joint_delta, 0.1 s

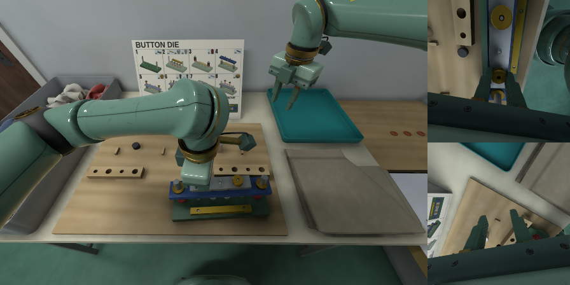R joints 119 32 -109 79 -104 101 -119, 579 -201 198, 0 0 -100, -74 -67 0, 39. L joints 85 16 -76 121 132 -134 -126, 356 24 139, 0 0 -100, -99 14 0, 23. Torso joints 268. Base. Head 0 50. Camera 173 0 498, 64 0 -77, 0 -100 0

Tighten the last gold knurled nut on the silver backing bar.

R498499500499500499500500 L486498510499506479456511 B500500500 E500500
